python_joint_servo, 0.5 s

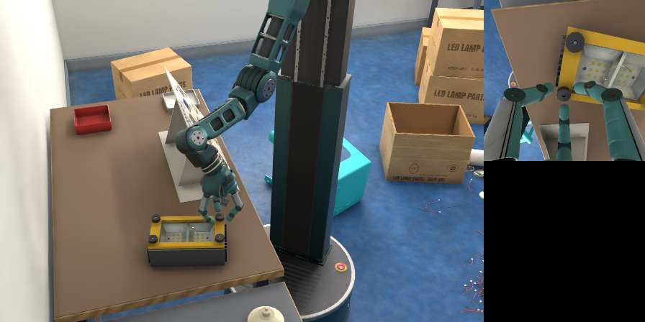R joints 16 27 58 37 -100 69, 495 -52 100, -1 0 -100, 12 -99 0, 40, tips 0 -28 153, 24 14 152, -25 14 152. Torso joints 844. Base. Camera 1525 489 1117, -74 -34 -58, -42 91 0
arm.servo_j([0.277, 0.465, 1.016, 0.642, -1.754, 1.212])
arm.gripper.move(0.040)
arm.move_thumb(0.000, -0.028, 0.153)
arm.move_index(0.024, 0.014, 0.152)
arm.move_middle(-0.025, 0.014, 0.152)
torso.move(0.844)
base.move(0.000, 0.000, 0.000)

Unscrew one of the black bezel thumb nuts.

arm.servo_j([0.255, 0.213, 1.395, 0.569, -1.191, 2.137])
arm.move_thumb(0.000, -0.028, 0.152)
arm.move_middle(-0.024, 0.015, 0.152)
